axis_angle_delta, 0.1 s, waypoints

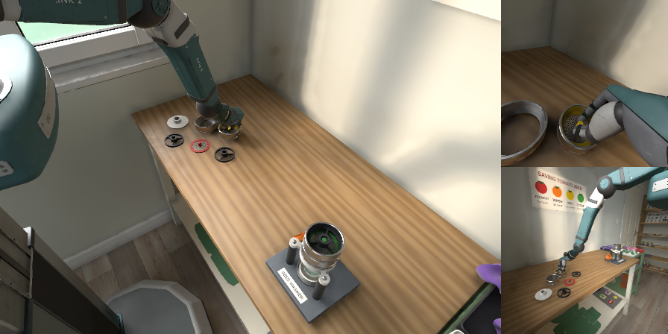R 564 369 30, -6 32 -95, 98 17 0, 1, tips 15 34 125, 16 56 126, 7 44 69. Camera 259 -436 718, 30 62 -72, 90 -43 0

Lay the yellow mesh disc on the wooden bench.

position: -0.1 -0.1 0.5; rotation: -0.15 -0.70 -0.70 0.6; gripper: 0.0; thumb: 0.0 0.6 -0.2; index: 0.1 -0.7 -0.2; middle: 0.0 0.0 -0.3
